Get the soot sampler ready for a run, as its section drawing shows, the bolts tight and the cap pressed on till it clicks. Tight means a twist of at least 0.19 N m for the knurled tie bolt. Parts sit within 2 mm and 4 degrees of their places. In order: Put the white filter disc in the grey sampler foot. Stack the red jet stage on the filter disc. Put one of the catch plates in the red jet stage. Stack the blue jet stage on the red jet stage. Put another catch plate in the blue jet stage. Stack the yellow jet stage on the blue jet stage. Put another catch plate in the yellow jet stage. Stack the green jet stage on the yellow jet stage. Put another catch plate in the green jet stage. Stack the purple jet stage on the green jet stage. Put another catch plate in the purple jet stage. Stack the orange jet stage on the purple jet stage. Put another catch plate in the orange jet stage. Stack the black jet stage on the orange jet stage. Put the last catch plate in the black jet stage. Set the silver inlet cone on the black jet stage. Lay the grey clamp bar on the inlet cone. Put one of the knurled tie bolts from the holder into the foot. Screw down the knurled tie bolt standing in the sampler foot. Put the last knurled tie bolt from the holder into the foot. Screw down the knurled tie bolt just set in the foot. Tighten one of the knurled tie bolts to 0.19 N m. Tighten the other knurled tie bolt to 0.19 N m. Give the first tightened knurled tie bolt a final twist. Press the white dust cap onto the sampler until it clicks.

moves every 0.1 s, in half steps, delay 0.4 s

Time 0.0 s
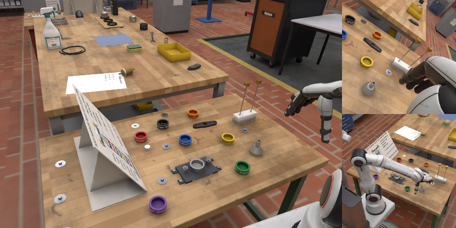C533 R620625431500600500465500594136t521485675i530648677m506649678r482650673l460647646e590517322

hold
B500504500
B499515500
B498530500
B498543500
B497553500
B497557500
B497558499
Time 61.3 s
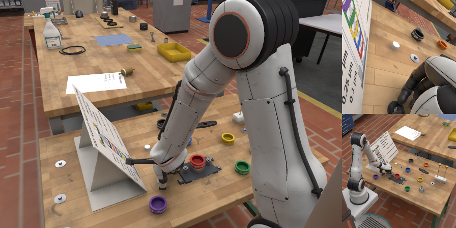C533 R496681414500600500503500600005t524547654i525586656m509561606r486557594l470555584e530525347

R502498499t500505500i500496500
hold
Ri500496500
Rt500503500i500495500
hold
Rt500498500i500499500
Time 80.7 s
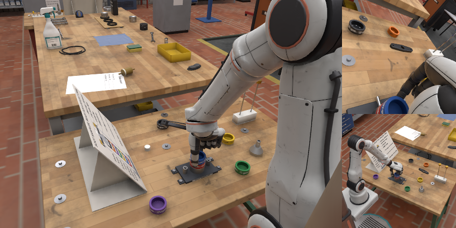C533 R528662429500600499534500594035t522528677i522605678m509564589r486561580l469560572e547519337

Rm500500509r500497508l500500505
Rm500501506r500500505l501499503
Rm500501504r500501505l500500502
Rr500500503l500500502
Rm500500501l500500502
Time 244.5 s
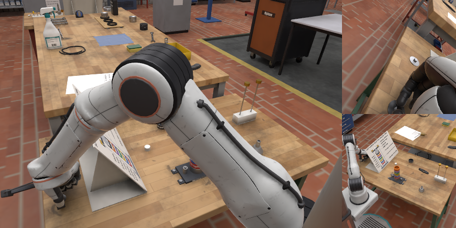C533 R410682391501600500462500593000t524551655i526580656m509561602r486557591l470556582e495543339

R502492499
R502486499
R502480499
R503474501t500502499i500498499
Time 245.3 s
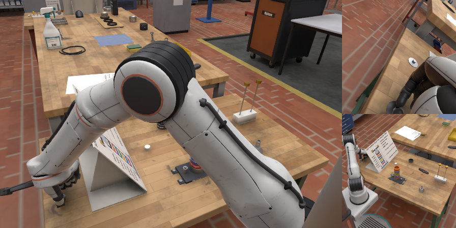C533 R410679391501600500462500593000t524553655i526579657m509563597r486558586l470557578e496542338

hold
hold
R502492499
R502484499
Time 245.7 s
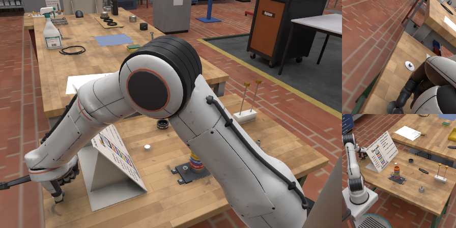C533 R410674391501600500462500592000t524553654i526579657m509563597r486558586l470557578e499540337

R501472497
R499460498
R496446497
R496436497
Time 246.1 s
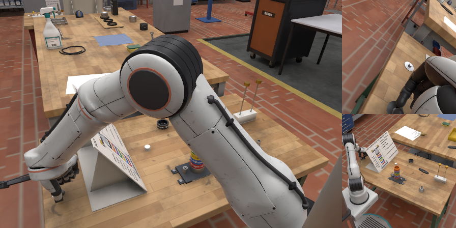C533 R410674391501600500462500593000t524553654i526579657m509563597r486558586l470557578e499540337

R495420496
R497410495
R494404494
R493402495
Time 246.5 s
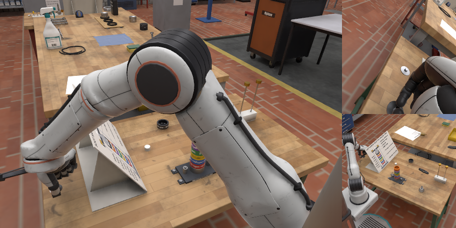C533 R409666391501600500462500593000t524553654i526579657m509563597r486558586l470557578e502536336

R493400495
R493398495
R493396495
R494396494
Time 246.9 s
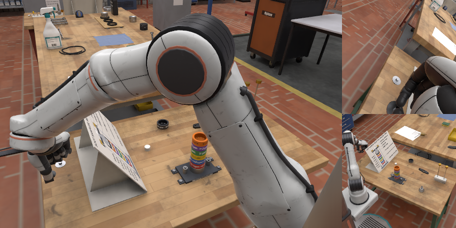C533 R408648390500600500462500593000t524553654i526579657m509563596r486558586l470557578e509531333

R500400496
R506400499500502500500
R523406505500504500500
R543416511500506500500
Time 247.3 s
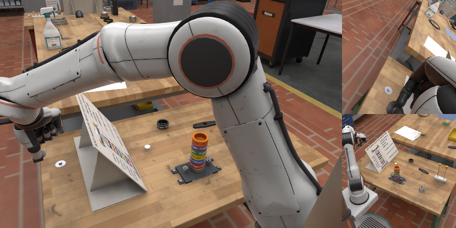C533 R406626389500600500462500593000t524553654i526579657m509563596r486558586l470557578e516526330

R567436518499510498500
R582460524499514498500
R592480529500514500500
R597494531500514500500
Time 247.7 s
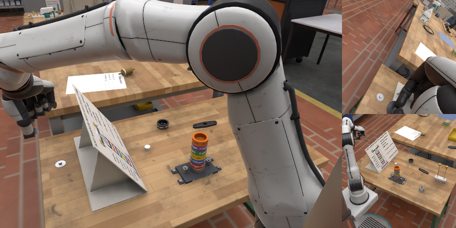C533 R407605389500600500463500593000t524553654i526579657m509563596r486558586l470557578e521523328

R600500532499514498500
R597502531501514497500
R598502533501516497500
R597502531501516497500
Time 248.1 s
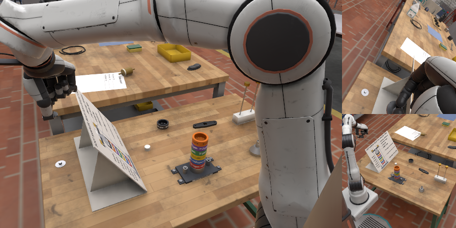C533 R423595394500600500472500596000t524553654i526579657m509563596r486558586l470557578e533519325

R597502531501514497500
R597504531501514497500
R597506531501514497500
R595506532501514497500
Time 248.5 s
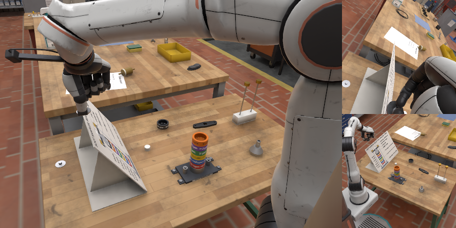C533 R443596401499600500482500598000t524553654i526579657m509563596r486558586l470557578e546516321

R595510532501516497500
R594516530501516497500
R594526530501516497500
R593532528501516497500
